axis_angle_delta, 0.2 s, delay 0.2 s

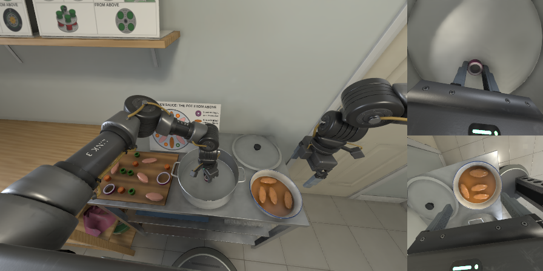R 439 -320 226, 0 0 -100, -100 2 0, 110. L 484 25 24, 0 0 -100, 81 59 -1, 32. Base. Camera 132 8 664, 71 7 -70, 10 -99 0

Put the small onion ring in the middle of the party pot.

right position: 0.0 0.0 0.0
left position: 0.0 -0.1 -0.4; rotation: 0.61 0.72 -0.32 0.1; gripper: 4.7
